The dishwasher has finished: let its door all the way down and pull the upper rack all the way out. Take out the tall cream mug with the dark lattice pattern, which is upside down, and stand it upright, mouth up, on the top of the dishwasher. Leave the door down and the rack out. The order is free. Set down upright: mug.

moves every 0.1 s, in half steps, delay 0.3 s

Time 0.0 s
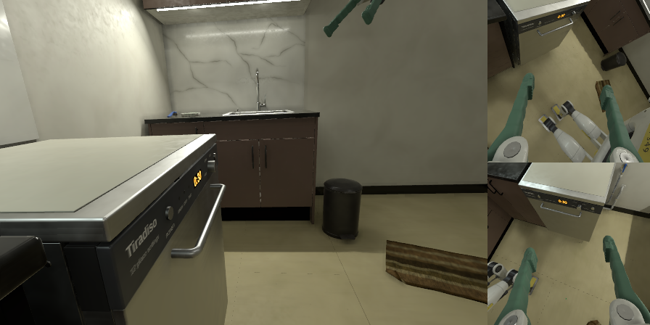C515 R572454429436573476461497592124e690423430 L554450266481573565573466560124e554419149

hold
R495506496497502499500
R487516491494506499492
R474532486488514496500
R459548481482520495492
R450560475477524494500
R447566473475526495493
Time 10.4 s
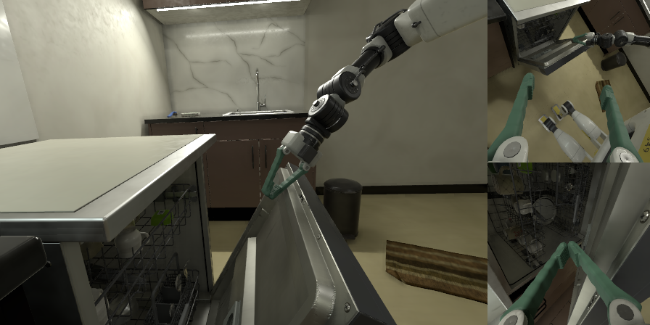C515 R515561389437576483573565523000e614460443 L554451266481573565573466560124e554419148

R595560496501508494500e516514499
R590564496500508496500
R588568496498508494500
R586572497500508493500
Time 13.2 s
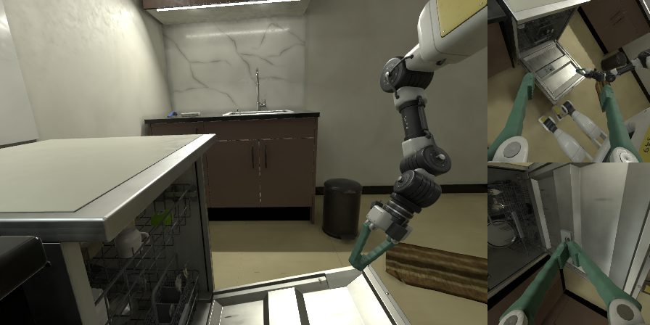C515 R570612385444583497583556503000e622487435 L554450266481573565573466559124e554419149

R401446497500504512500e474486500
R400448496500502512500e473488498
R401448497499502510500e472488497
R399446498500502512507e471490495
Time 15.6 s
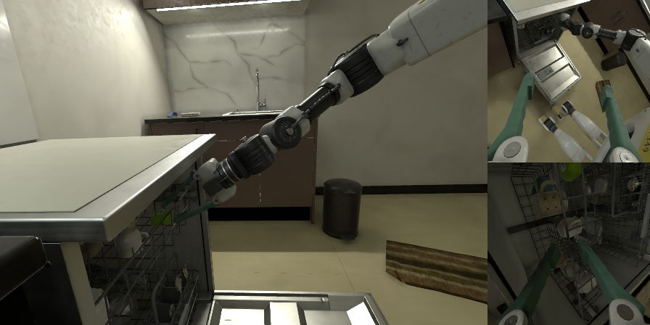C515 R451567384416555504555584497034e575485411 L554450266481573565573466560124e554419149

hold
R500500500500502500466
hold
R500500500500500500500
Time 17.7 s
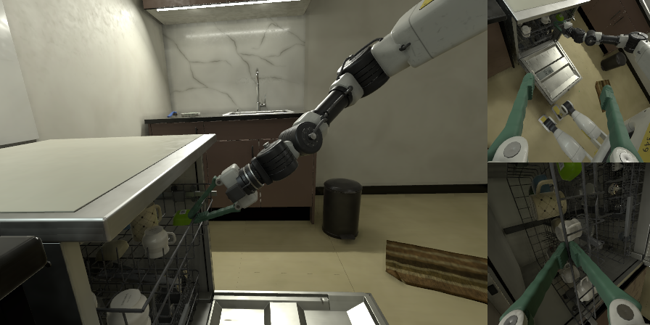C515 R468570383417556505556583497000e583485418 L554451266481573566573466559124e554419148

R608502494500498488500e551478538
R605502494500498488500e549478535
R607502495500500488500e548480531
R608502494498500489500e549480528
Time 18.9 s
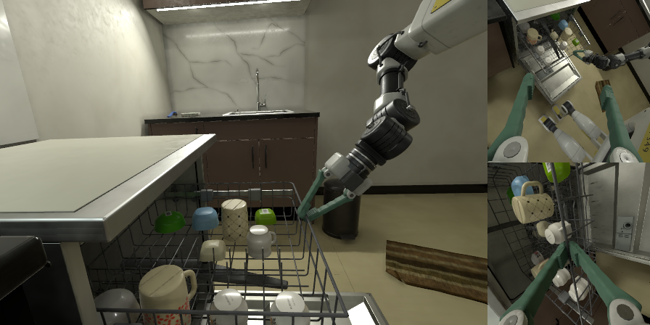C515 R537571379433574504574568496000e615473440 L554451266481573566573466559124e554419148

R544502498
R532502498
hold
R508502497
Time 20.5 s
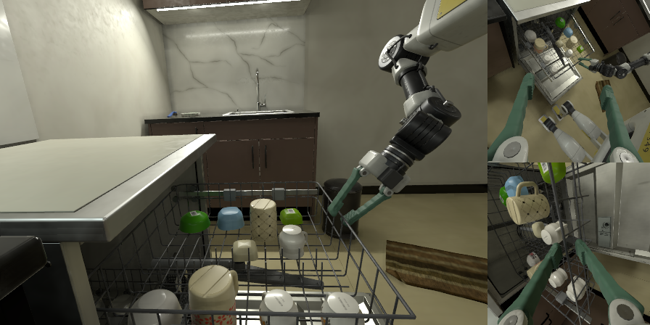C515 R555571378436577503577564496026e624473442 L554450266481573565573466559124e554419149

R542432499507488503500
R534436504510480505500
R514450510514474507508
R491474515515470509500
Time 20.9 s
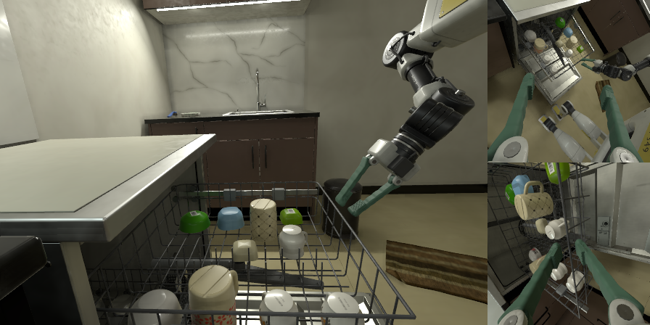C515 R561563377435576502576565500026e628469443 L554451266481573566573466559124e554419149

R476492518515466509511
R473502520517466508500
R471502518517466508505
R471502518517466508500
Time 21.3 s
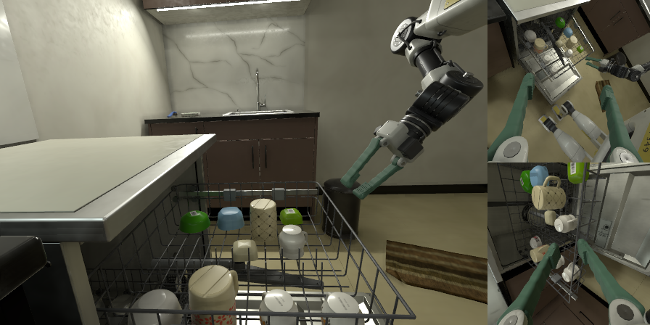C515 R562554380432573497571567522036e634459446 L554450266481573566573466559124e554419148

R473502517517466508504
R473502517516466506500
R471502518514466507505
R471502518515466509500
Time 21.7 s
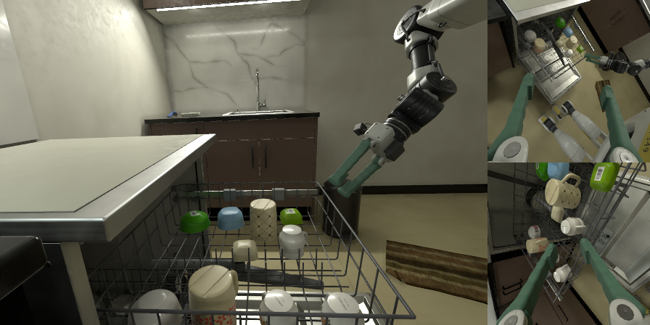C515 R556555384429570488558566547046e637452447 L554450266481573566573466559124e554419149

R471502518517466508504
R471502518517466508500
R473502517517466508505
R473502517517466508500
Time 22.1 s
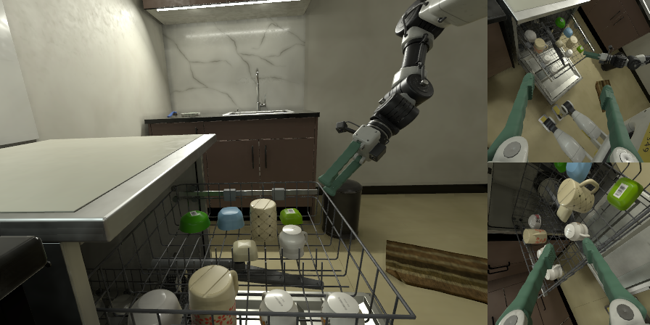C515 R550555387429567478539563568055e638449447 L554450266481573565573466559124e554419149

R473502517516468506505
R471502518516468506500
R471502518517466508504
R471504518517466508500
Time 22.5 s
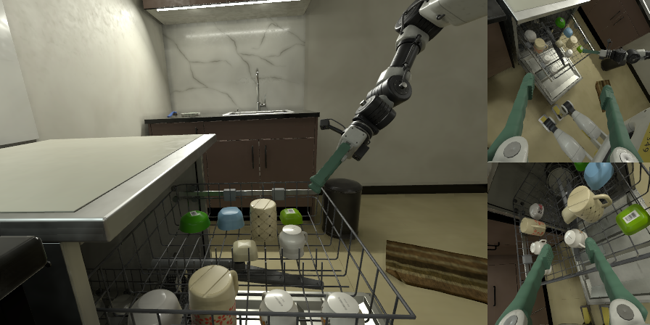C515 R545556391432567470519555581062e638447448 L554450266481573565573466559124e554419149

R473504517517466508505
R473502517517468508500
R473502517517468508505
R471504518517466508500
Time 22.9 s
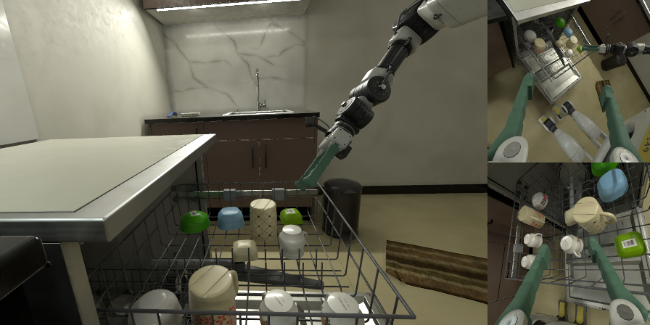C515 R538556395437567461491544590073e636448447 L554450266481573565573466560124e554419149

R473504520517466508504
R474504519517466508500e467508497
R474502519517468508505e469510496
R470502520519464507500e463510495
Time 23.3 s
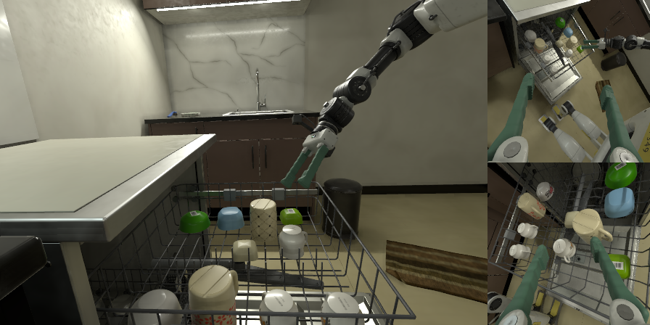C515 R532557399443569455466531589083e632451447 L554450266481573565573466560124e554419149

R473504520519466507510
R471504521517468508500
R474504519517466508500
R475504516516468506500
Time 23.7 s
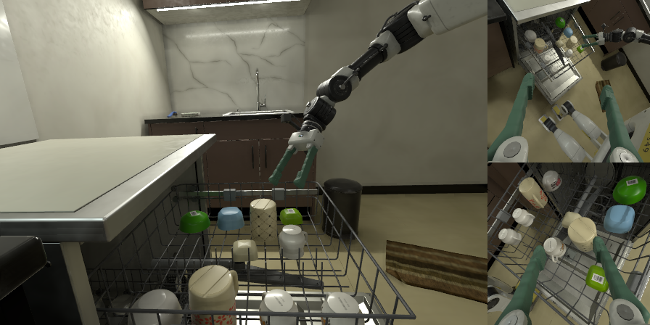C515 R527558403451572450443518581092e626453446 L554451266481573565573466560124e554419149

R475502516516472506500
R481502515512478504500
R489502509508486502500
R495502503506492501500
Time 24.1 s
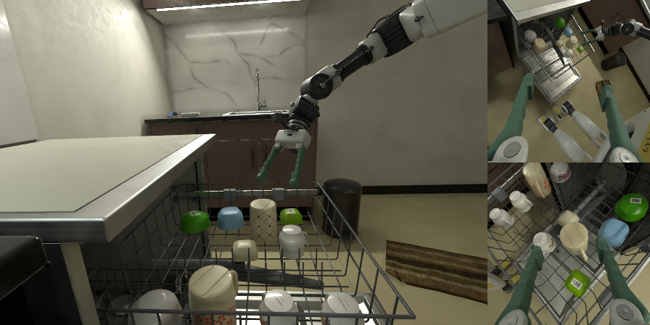C515 R521558408459575448425505566100e617456445 L554450266481573565573466560124e554419149

hold
hold
hold
R494514494
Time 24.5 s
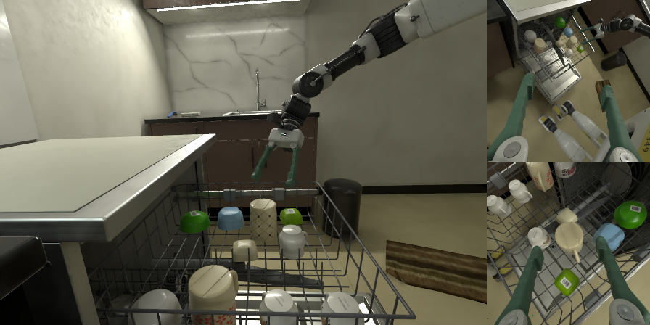C515 R519559409463577448419500558100e612456443 L554450266481573565573466560124e554419149

R489530486
R481550474
R477564467
R474566464
R477556467
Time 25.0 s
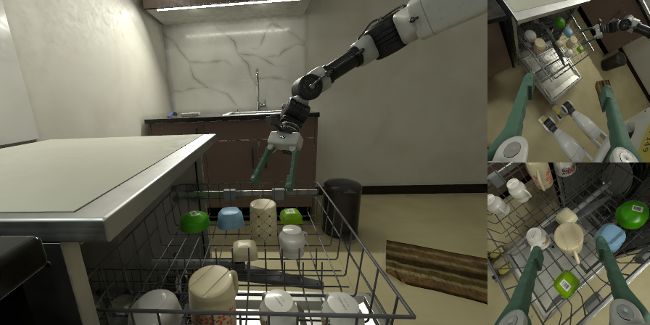C515 R518562408463577448419500558100e610458443 L554450266481573565573466560124e554419149

R480542473
R484532479
R491518489
R498506497
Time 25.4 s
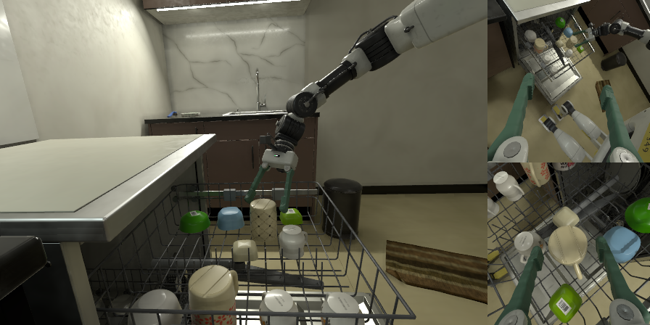C515 R512575401463577448419500558100e602467438 L554451266481573565573466560124e554419149

hold
R500500500500502500460
R500500500500500500460
R500500500500500500460
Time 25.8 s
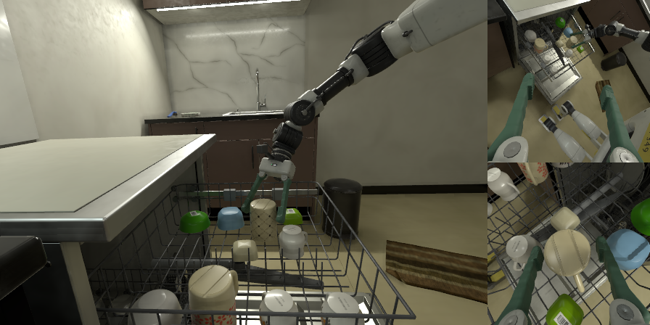C515 R510579398463577448419500558100e599470435 L554450266481573565573466560124e554419149

R500500500500500500460
R500500500500500500460
R500500500500500500490
R500500500500500500490
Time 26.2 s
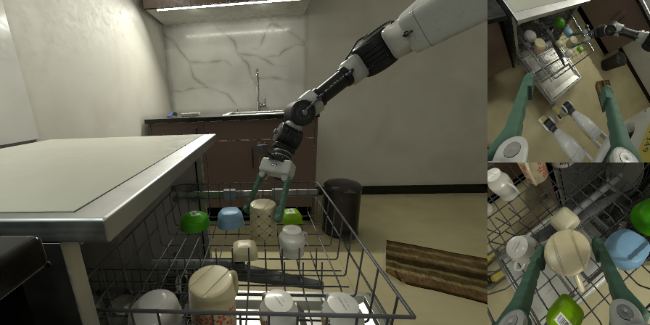C515 R510579398463577448419500559079e599470435 L554450266481573565573466559124e554419149

R500500500500500500490
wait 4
R500484500
R500464500
R498436501
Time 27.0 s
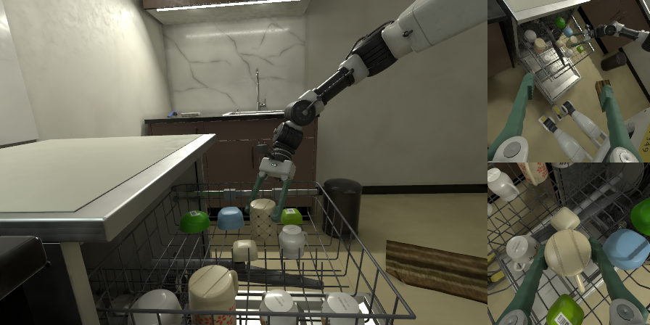C515 R510579398463577448419500559073e599470435 L554450266481573565573466559124e554419149

R501414502
R499396498500502500500
R497388495500504500500
R490386492498510501500
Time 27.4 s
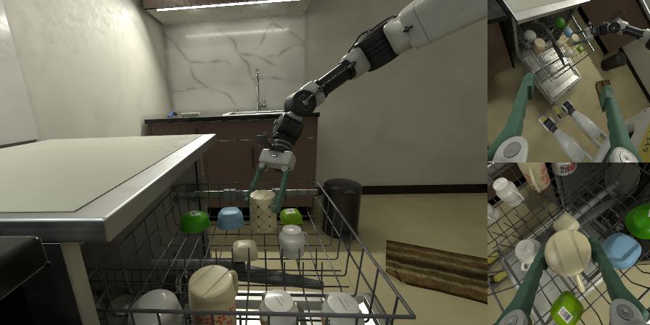C515 R510572398462577449419500559073e602466438 L554451266481573565573466559124e554419149

R482388490497518499500e529456515
R474394486499528498500e519458511
R469400482500534500500
R468406480500538500500
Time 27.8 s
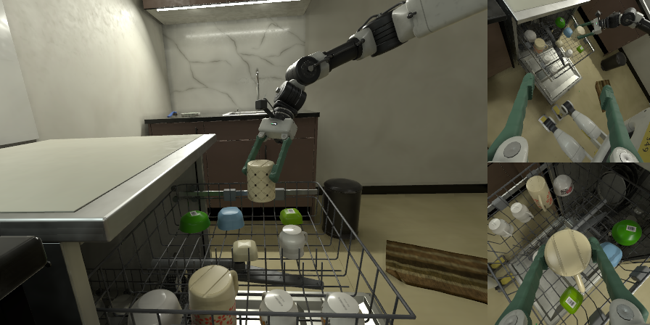C515 R509549397460577451422499563073e609456443 L554450266481573566573466559124e554419149

R465408480498538501500
R465410480498538501500
R464412481500538500500
R454416480500538500500
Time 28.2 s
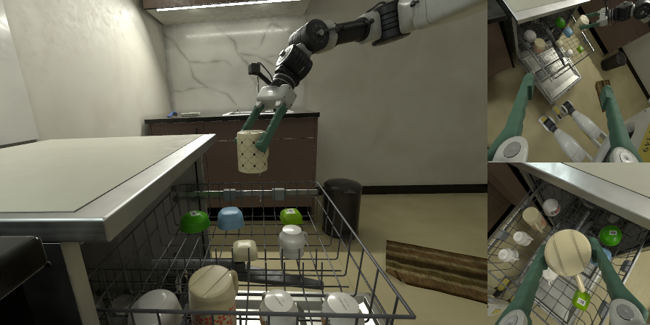C515 R502525393448577464442500582073e612449444 L554450266481573566573466559124e554419149

R439424480500538500500
R419440481500536500500
R400458486500532500500e398484452
R390480488500526500500e397486443
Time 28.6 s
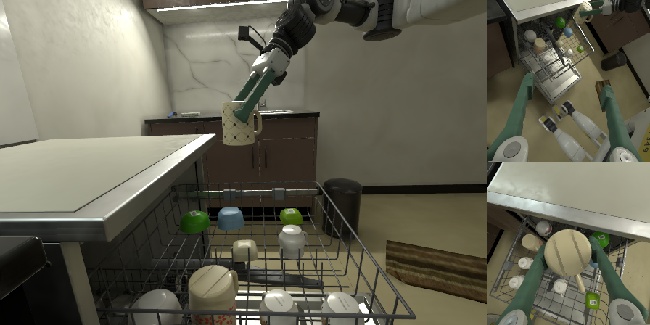C515 R493507389439577479468500595073e606446443 L554450266481573565573466560124e554419149

R388494492503520501500
R388502492503516501500
R389506493501516502500
R397510495501514502500
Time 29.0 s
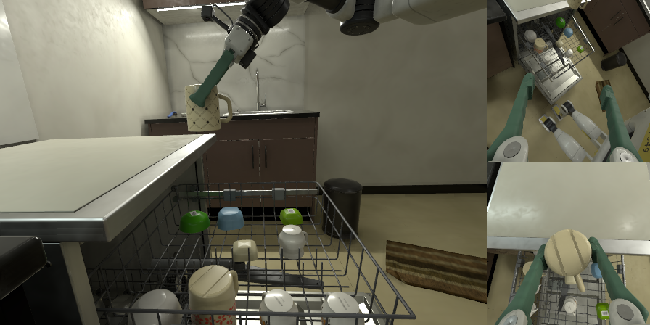C515 R472500386437577492489501599073e585443433 L554451266481573565573466560124e554419149

R411512495501512502500
R443520496501508502500
R473526498501504502500
R491520501
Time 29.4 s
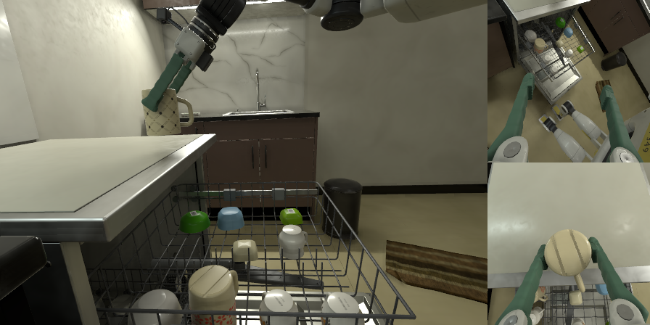C515 R451501385437577499498500600073e567443418 L554451266481573565573466560124e554419149

hold
hold
R502498499
R502500499
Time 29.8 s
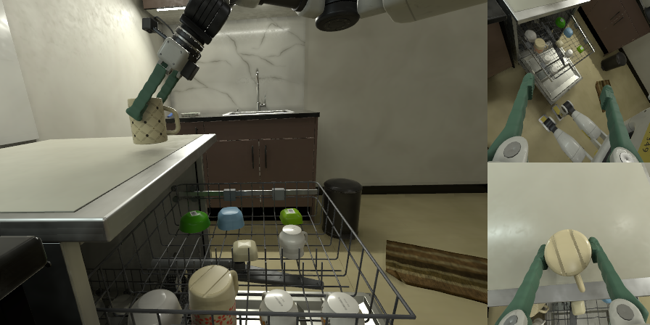C515 R443505385436577502502500600073e561445411 L554450266481573565573466560124e554419149

R500508500
R500518500
R500524500
R500524500500500500521
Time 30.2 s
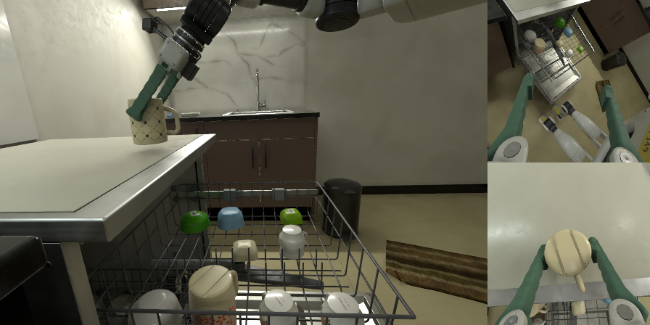C515 R443505385436577502502500600073e561445412 L554451266481573565573466559124e554419149

R500514500
hold
R503500501
hold
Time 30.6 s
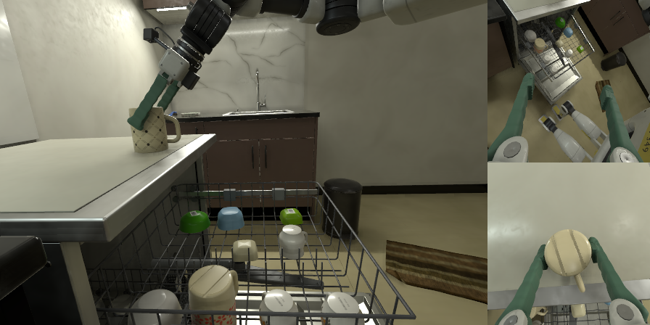C515 R443511385436577502502500600075e561447411 L554451266481573565573466559124e554419149

hold
hold
R500502500500500504500
R498502501500500512500
R497504499500500522500
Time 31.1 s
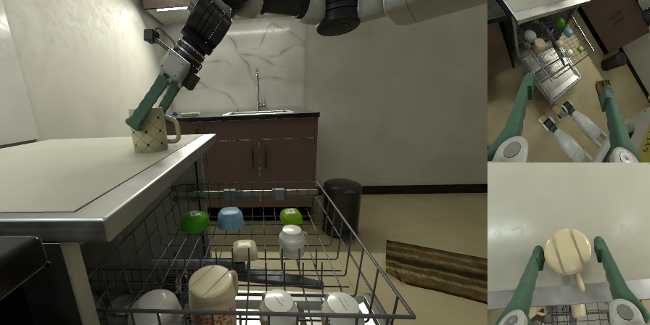C515 R443511385436577502502500600094e561447412 L554450266481573565573466559124e554419149

R497504499500498529500
R497504499500498533500e547530543
R496504500499498536500
R497504499499498539500
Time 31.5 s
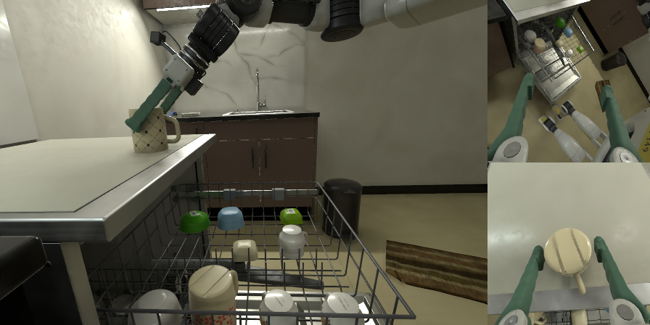C515 R443511385428569502502500600094e565450415 L554450266481573566573466559124e554419149

R500504500499498539500
R500504500499498539500
R497504499499498539500
R497504499502498539500
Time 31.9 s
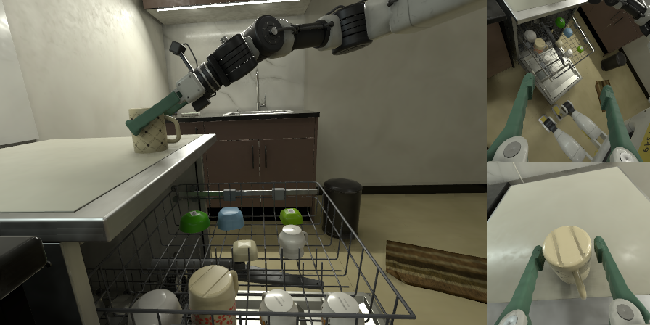C515 R442512385414552501501500600094e574457423 L554450266481573566573466559124e554419149

R498504501502500539500
R498504501501500538500
R499502498498498534500
R500502500500498526500
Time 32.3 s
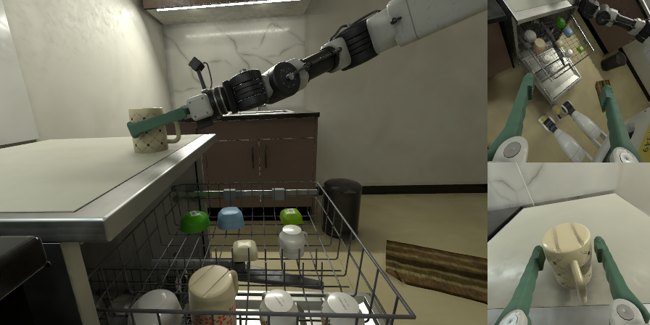C515 R442513385403524500500500600094e579467424 L554450266481573566573466559124e554419149

R500500500500500519500
R500500500500500512500
hold
hold
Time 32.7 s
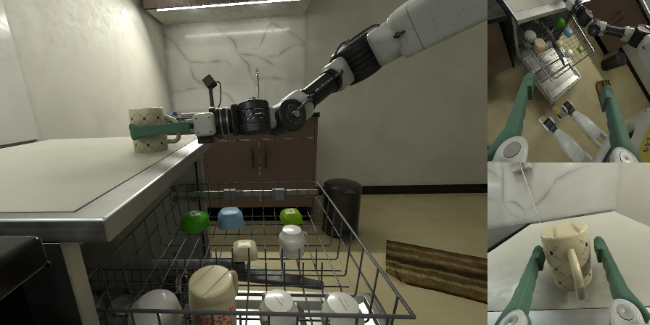C515 R442513385400503499499500600094e579477420 L554450266481573565573466560124e554419149

R500500500500502500460
R500500500500500500460
R500500500500500500460
R498500501500500500460
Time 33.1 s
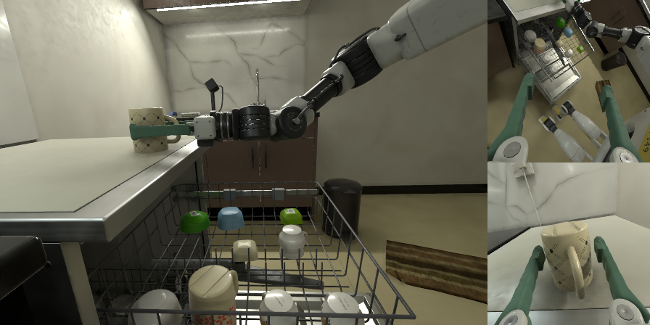C515 R442513385400500499499500600094e578479418 L554450266481573565573466559124e554419149

R500500500500500500460
R500500500500500500490
R500500500500500500490
R500500500500500500490
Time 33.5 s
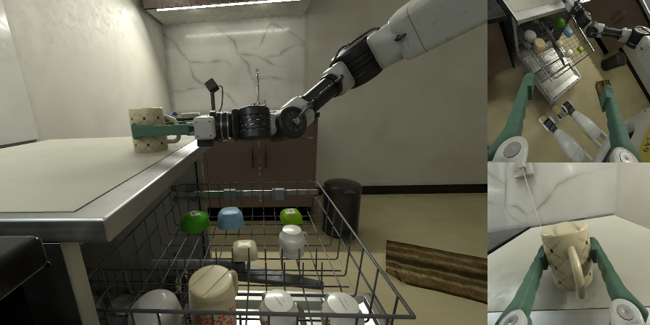C515 R442513385400500500500500600072e578479418 L554450266481573565573466559124e554419149

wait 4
R500490500
R500478500e498482508
R497460499
R497452499
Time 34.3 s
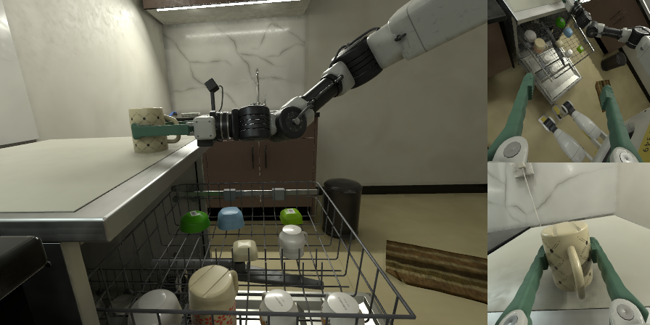C515 R442513385400500500500500600071e578479418 L554450266481573565573466559124e554419149

R497458499
R497468499496500500500
R500484500477500501500
R500494500452500500500
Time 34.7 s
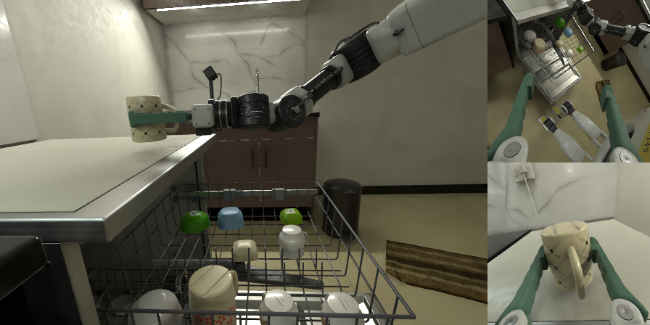C515 R441506385400500500500500600071e578475420 L554450266481573566573466559124e554419149

R500498500426500500500
R500498500407500500500e511522498
R502500499399500498500
R500498500397498500500
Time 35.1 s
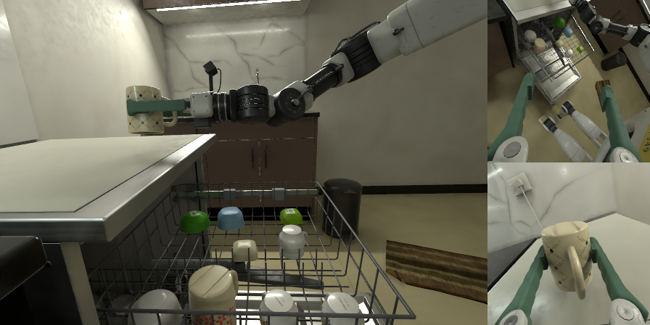C515 R441503385400500500500525597071e580475421 L554451266481573565573466559124e554419149

R500498500397500500500
R500498500397500500500e513528491
R502498499397500500500
R502500499397500500500
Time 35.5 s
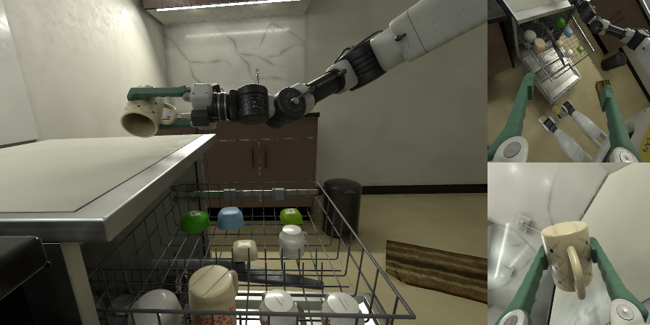C515 R441503385400500499500584554071e583480421 L554450266481573565573466559124e554419149

R502500499397500500500e512532490
R500498500397500500500
R500498500396500498500
R500498500395498499500e514532484
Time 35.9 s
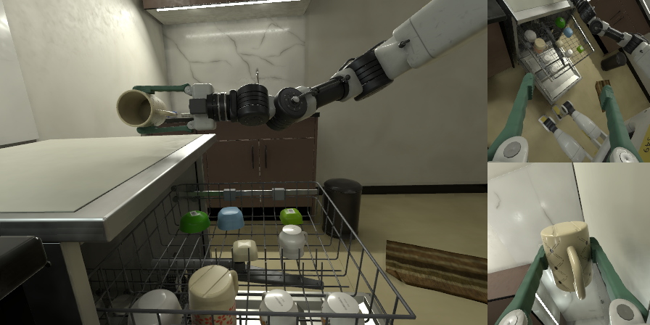C515 R441503385400500500500598480071e586487419 L554451266481573566573466559124e554419149

R500498500396500501500
R500498500400500500500
R502498499416500499500e510528482
R501500502438500500500
